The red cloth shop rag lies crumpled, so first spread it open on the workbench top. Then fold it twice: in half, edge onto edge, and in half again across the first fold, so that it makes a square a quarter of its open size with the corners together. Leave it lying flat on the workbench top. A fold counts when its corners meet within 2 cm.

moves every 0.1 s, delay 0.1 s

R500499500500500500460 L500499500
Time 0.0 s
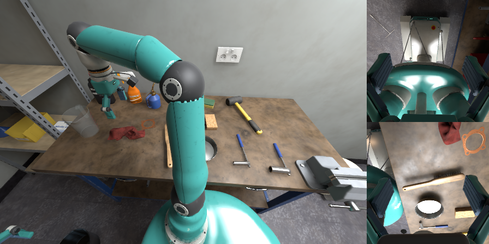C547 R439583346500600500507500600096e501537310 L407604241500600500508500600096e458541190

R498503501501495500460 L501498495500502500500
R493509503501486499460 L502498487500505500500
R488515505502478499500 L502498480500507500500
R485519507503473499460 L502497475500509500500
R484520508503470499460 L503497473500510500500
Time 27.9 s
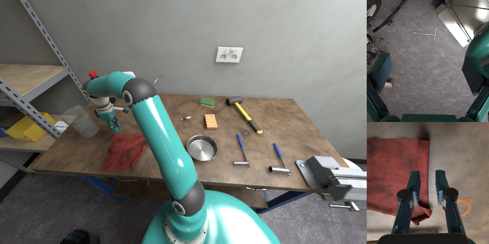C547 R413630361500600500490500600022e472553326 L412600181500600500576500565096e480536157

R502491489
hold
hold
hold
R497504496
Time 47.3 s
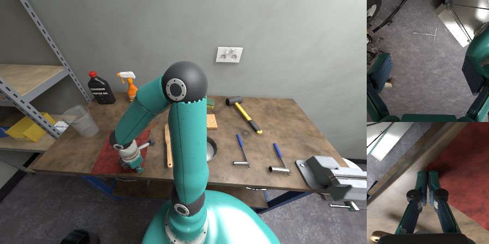C547 R451646313500600500429500570002e502537310 L412600181500600500576500565096e480536157

R501487502
R501473506
R500466511500504500500
R500466516500510500500
R500467521500514499500
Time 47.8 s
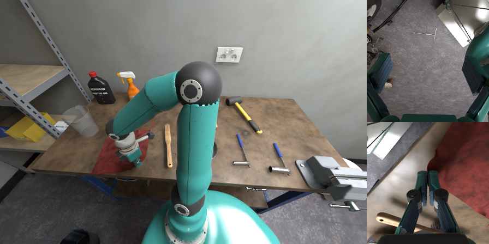C547 R451633318500600500434500575002e510536306 L412600181500600500576500565096e480536157

R499469523500517499500
R499474524500518500500
R500479524499518501500
R500485523498518501500
R500489522497518501500
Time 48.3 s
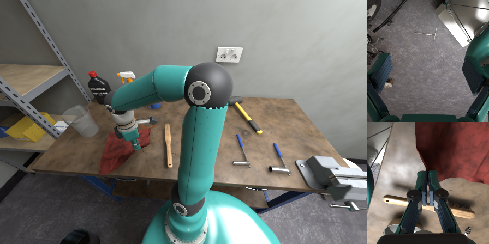C547 R451620331499600498462502593002e512535305 L412600181500600500576500565096e480536157

R500493522497518502500
R500495522497517502500
R500497523497517502500
R500499523497518502500
R500501521495517502500
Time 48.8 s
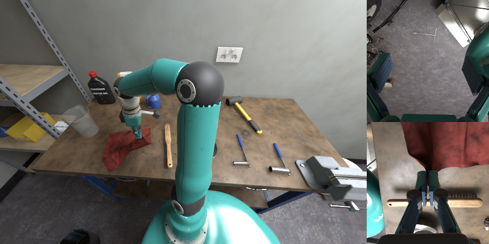C547 R451618343493599492495508600002e508536307 L412600181500600500576500565096e480536157

R500503520493516502500
R500505520493516502500
R500506520492516502500
R501507519492516502500
R501509518492516502500
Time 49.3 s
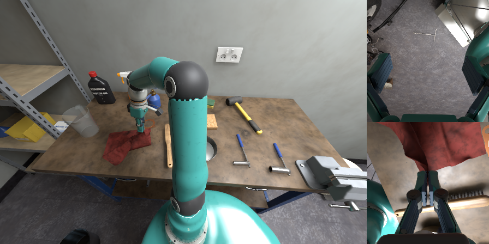C547 R451621354485597481524523594002e502538314 L412600181500600500576500565096e480536157

R500510518492516503500
R500511518492516503500
R501514519492515502500
R501517520491515502500
R500520519490514502500
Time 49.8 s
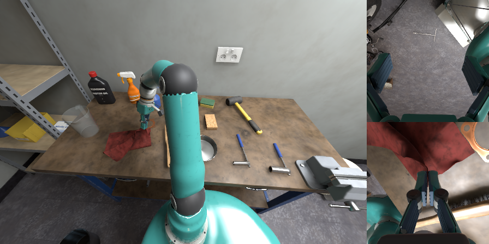C547 R451629365474592471549539578002e498545325 L412600181500600500576500565096e480536157

R500521517490512502500
R501519513492510502500
R501514510494507501500
R500507505497504501500
R500502501
